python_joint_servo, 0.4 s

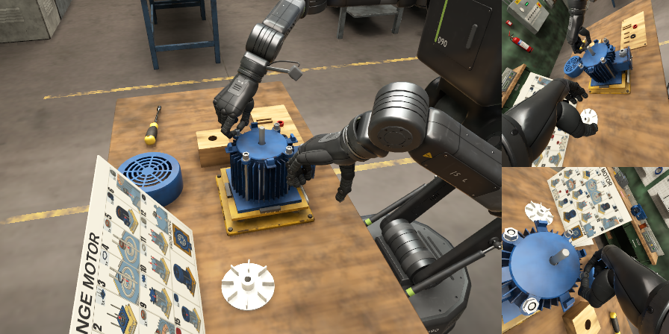R joints 90 16 -96 72 70 -50 22, 612 8 183, 9 -9 -99, 76 65 1, 2, tips 17 34 106, 18 58 108, 6 45 63, -10 43 56, -22 42 51. L joints 50 49 -24 95 81 -89 -28, 498 289 243, 0 0 -100, -57 82 0, 59, tips 15 -10 125, 21 -84 126, 4 -84 125, -13 -85 122, -28 -87 109. Torso joints 307. Base. Camera 720 755 702, -15 -76 -64, -98 20 -1
right.servo_j([1.568, 0.281, -1.673, 1.261, 1.224, -0.865, 0.386])
right.gripper.move(0.002)
right.move_thumb(0.017, 0.034, 0.106)
right.move_index(0.018, 0.058, 0.108)
right.move_middle(0.006, 0.045, 0.063)
right.move_ring(-0.010, 0.043, 0.056)
right.move_little(-0.022, 0.042, 0.051)
left.servo_j([0.871, 0.853, -0.413, 1.650, 1.421, -1.546, -0.488])
left.gripper.move(0.059)
left.move_thumb(0.015, -0.010, 0.125)
left.move_index(0.021, -0.084, 0.126)
left.move_middle(0.004, -0.084, 0.125)
left.move_ring(-0.013, -0.085, 0.122)
left.move_little(-0.028, -0.087, 0.109)
torso.move(0.307)
base.move(0.000, 0.000, 0.000)

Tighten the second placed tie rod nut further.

right.servo_j([1.570, 0.278, -1.678, 1.263, 1.211, -0.881, 0.419])
right.gripper.move(0.000)
right.move_thumb(0.019, 0.046, 0.100)
right.move_index(0.021, 0.045, 0.100)
left.servo_j([0.872, 0.853, -0.414, 1.651, 1.421, -1.546, -0.487])
left.gripper.move(0.060)
left.move_thumb(0.015, -0.009, 0.125)
